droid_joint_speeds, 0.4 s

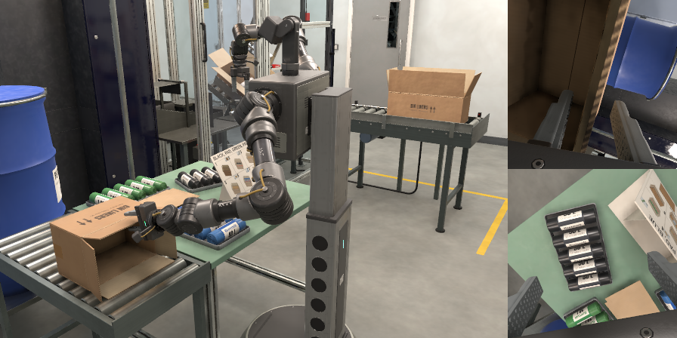R joints 145 42 -138 98 -79 36 73, 494 -414 472, 1 0 -100, -87 50 -1, 110. L joints 127 137 -142 112 -14 11 -39, 363 562 209, 95 -15 -27, 26 -4 96, 40. Torso joints 826. Base. Camera -604 1539 826, 44 -84 -32, -89 -46 -2

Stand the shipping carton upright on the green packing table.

[0.00, 0.00, 0.00, 0.00, 0.00, 0.00, 0.00, 0.00, 0.00, 0.00, 0.00, -0.01, 0.00, 0.00, 0.00, 1.00, 0.000, 0.000, 0.000, 0.000]
